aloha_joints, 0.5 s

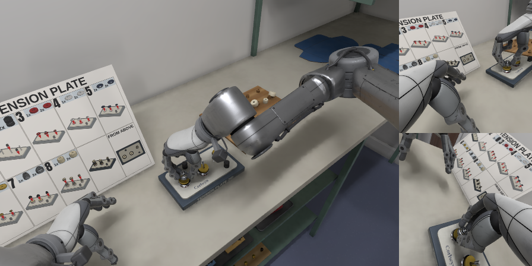R joints 61 56 -70 134 42 -68 61, 547 -81 68, 0 0 -100, 82 57 0, 16, tips 16 33 134, 26 66 136, 7 66 135, -11 45 64. L joints 62 75 -72 117 -107 26 -134, 532 127 78, -6 -46 -89, -91 40 -14, 104, tips 9 10 133, 25 -112 135, 6 -113 135, -11 -113 131. Torso joints 684. Base. Camera 189 160 601, 56 -47 -68, -67 -74 -4
[1.078, 1.300, -1.252, 2.041, -1.863, 0.452, -2.331, 1.00, 0.009, 0.010, 0.133, 0.025, -0.112, 0.135, 0.006, -0.113, 0.135, -0.011, -0.113, 0.131, 1.060, 0.976, -1.228, 2.335, 0.733, -1.184, 1.060, 0.15, 0.016, 0.033, 0.134, 0.026, 0.066, 0.136, 0.007, 0.066, 0.135, -0.011, 0.045, 0.064, 0.684, 0.000, 0.000, 0.000]

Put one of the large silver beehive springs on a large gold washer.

[1.077, 1.301, -1.252, 2.041, -1.863, 0.452, -2.332, 1.00, 0.009, 0.010, 0.133, 0.025, -0.112, 0.135, 0.006, -0.113, 0.135, -0.011, -0.113, 0.131, 1.050, 0.972, -1.232, 2.329, 0.719, -1.180, 1.059, 0.01, 0.016, 0.040, 0.132, 0.025, 0.062, 0.135, 0.007, 0.065, 0.135, -0.011, 0.045, 0.064, 0.685, 0.000, 0.000, 0.000]
